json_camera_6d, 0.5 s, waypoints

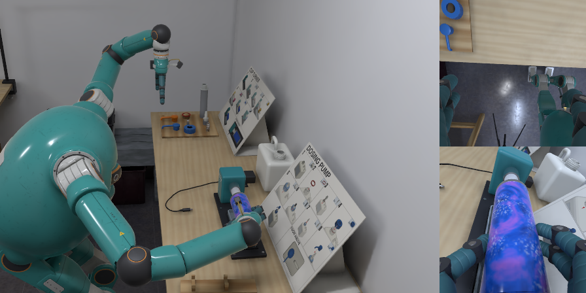R 78 221 1426, 2 -2 100, 92 -39 -2, 49, tips 0 -33 145, 12 34 146, -12 32 146. L -231 -209 1803, -6 88 46, 16 47 -87, 126, tips 0 75 145, 12 -74 147, -12 -74 147. Base. Camera 938, 6 -88 -46
{"right": {"position": [0.078, 0.221, 1.426], "rotation": [-0.385, -0.923, -0.006, 0.923, -0.385, -0.024], "gripper": 0.049, "thumb": [0.000, -0.033, 0.145], "index": [0.012, 0.034, 0.146], "middle": [-0.012, 0.032, 0.146]}, "left": {"position": [-0.231, -0.209, 1.803], "rotation": [0.985, -0.027, 0.173, 0.165, 0.467, -0.868], "gripper": 0.126, "thumb": [0.000, 0.075, 0.145], "index": [0.012, -0.074, 0.147], "middle": [-0.012, -0.074, 0.147]}, "base": [0.000, 0.000, 0.000]}

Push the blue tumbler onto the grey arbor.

{"right": {"position": [0.075, 0.210, 1.443], "rotation": [-0.386, -0.922, -0.007, 0.922, -0.386, -0.025], "gripper": 0.034, "thumb": [0.000, -0.005, 0.136], "index": [0.012, 0.010, 0.140], "middle": [-0.012, 0.011, 0.141]}, "left": {"position": [-0.230, -0.209, 1.802], "rotation": [0.985, -0.027, 0.173, 0.165, 0.467, -0.869], "gripper": 0.126, "thumb": [0.000, 0.075, 0.145], "index": [0.012, -0.074, 0.147], "middle": [-0.012, -0.074, 0.147]}, "base": [0.000, 0.000, -0.001]}
